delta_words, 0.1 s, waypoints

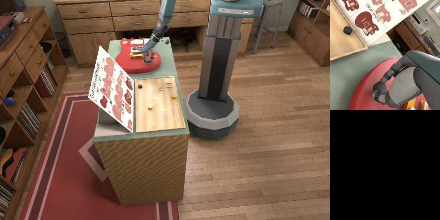R -128 799 1222, -3 100 1, -92 -2 -40, 9, tips 17 29 124, 16 62 125, 7 45 63. Base. Camera 1728, -2 72 69, 100 2 0

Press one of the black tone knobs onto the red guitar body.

R right 0 tipaway 0 close 9t501512497i501489497m500500500 B500500500
